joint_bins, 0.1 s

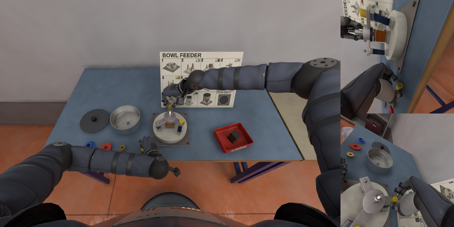R joints 86 24 -113 86 86 -28 4, 561 1 126, 0 1 -100, 49 87 1, 11, tips 16 32 125, 24 59 125, 6 57 125, -10 43 56, -22 42 50. L joints 40 24 -100 110 -8 -109 65, 378 125 15, 13 61 -78, -98 21 0, 6, tips 15 -31 124, 16 -61 125, 7 -44 68, -10 -42 60, -22 -41 55. Torso joints 799. Base. Head 0 55. Camera 122 0 680, 57 0 -82, 0 -100 0

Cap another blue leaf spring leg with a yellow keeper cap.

128 128 128 127 129 127 127 40 128 127 128 128 129 128 128 129 128 128 128 128 128 128 128 128 128 128 128 128 128 128 28 128 129 128 128 127 128 128 128 128 128 128 128 128 128 128 128 128 128 128 128 128
